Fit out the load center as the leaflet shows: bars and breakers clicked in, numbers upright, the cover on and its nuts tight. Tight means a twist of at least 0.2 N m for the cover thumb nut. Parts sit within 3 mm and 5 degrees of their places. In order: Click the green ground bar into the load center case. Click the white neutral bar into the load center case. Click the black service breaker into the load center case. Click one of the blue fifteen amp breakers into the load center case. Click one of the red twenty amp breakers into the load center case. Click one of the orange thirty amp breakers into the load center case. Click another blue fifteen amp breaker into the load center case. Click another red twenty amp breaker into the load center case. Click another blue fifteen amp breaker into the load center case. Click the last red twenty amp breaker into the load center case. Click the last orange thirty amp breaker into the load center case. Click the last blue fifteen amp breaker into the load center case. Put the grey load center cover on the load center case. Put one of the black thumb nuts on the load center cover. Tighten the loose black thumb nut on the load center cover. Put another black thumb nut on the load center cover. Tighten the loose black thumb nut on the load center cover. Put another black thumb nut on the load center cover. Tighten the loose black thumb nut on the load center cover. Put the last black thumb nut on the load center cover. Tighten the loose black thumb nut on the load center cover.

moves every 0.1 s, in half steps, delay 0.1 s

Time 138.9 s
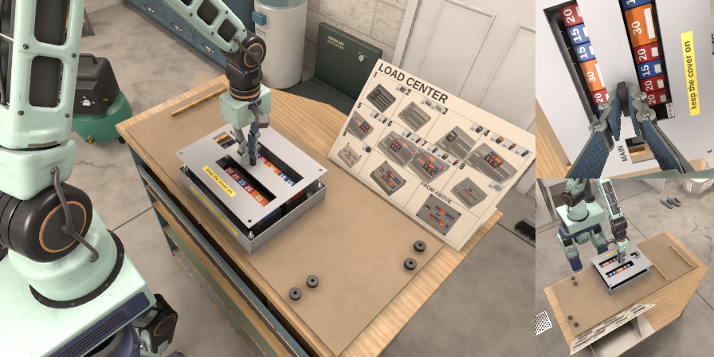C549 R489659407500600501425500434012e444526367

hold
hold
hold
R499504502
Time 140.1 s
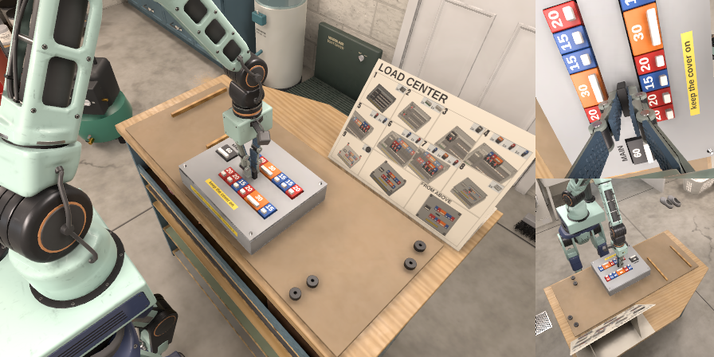C549 R489669406500600500424500435012e448531372

hold
hold
R500504500500500500514
R500504500500500500511
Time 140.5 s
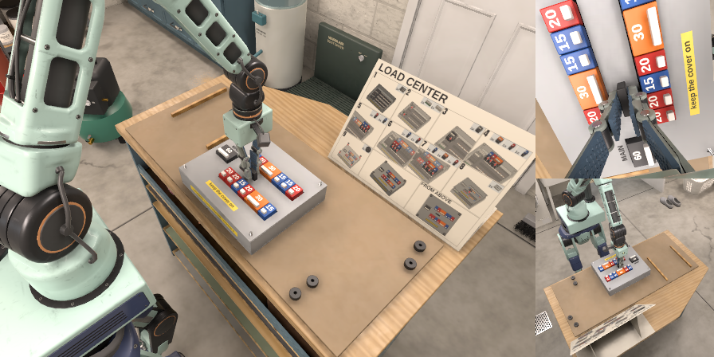C549 R489670407500600500424500435014e448531372

hold
hold
hold
hold
R500478500
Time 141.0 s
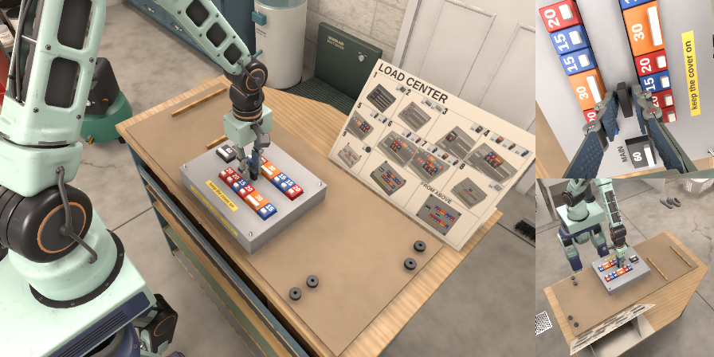C549 R489670407500600500424500435023e448531372

R504454497500496500519
R521438486500486500500
R544438475500472500500
R569460461500448500500
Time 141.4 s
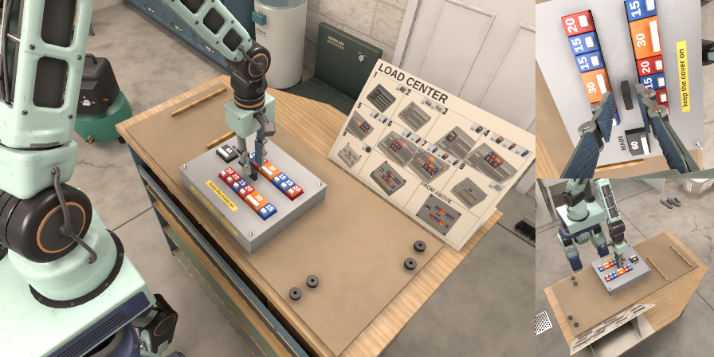C549 R494658404500600500432500427042e447526365

R584486448500424500500
R590500445499412502500
R593502444499408502500
R593502444500406500500
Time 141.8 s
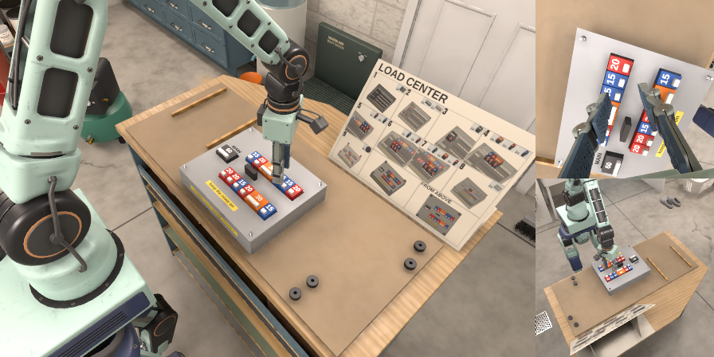C549 R511656393500600500479500402042e455526360

R593500444502406501500
R593500444502406501500
R595500445501406498500
R591500443501408498500
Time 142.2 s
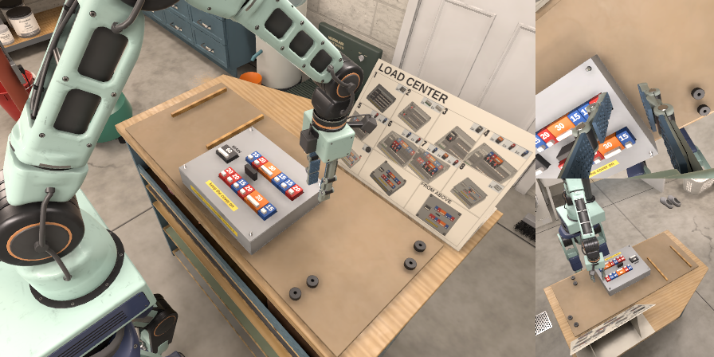C549 R531656381500600500548500412042e470531351

R590500445500408500500
R593502444502406501500
R592502446503408499500
R593500444501408498500
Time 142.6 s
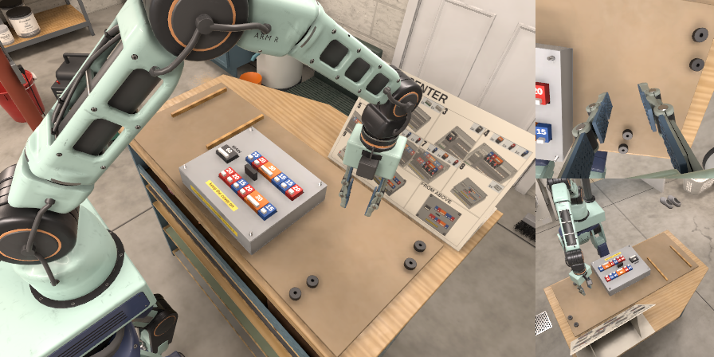C549 R554656367499600500596501473042e486540338

R593500444501406498500
R592502446501408498500
R587506447501414498500
R570520459501428498500
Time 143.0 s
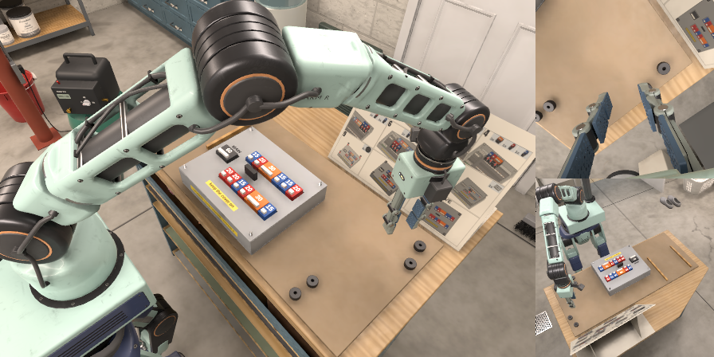C549 R574657355499600500592501540042e498554329

R550538471501446498500
R525546486501468498500
R509542496501486498500
R502524501
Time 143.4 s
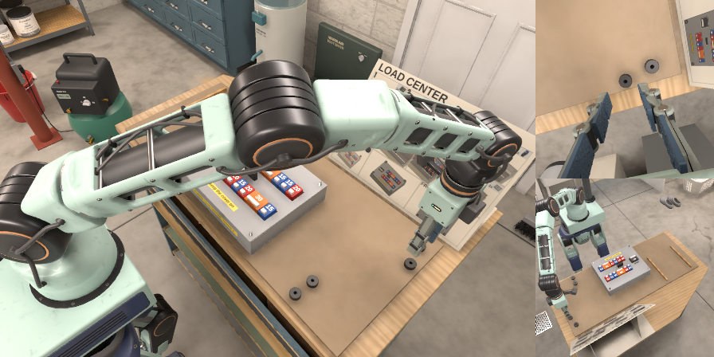C549 R581665350499600500577500564042e503564326

R499508502
hold
hold
R500518500
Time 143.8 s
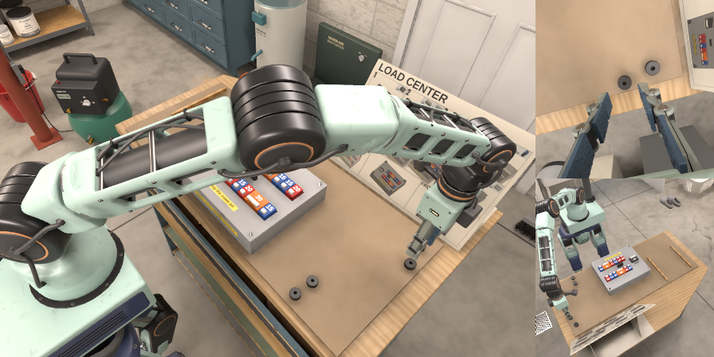C549 R581666351500600500577500564042e503564326

R498536499
R498554499
R500562500
R500564500
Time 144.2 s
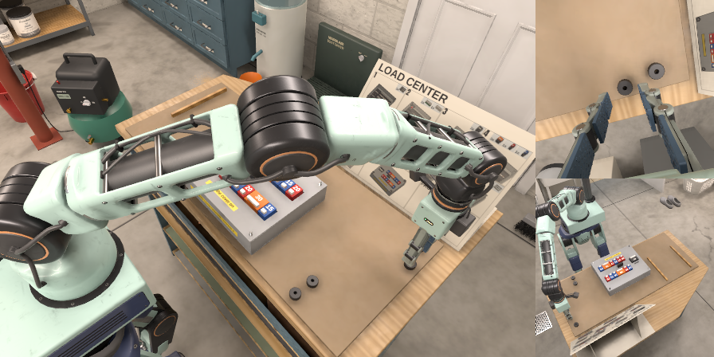C549 R581675350500600500577500564042e505568326

R500554500499500497492
R500534500
R500514500500500500471
hold
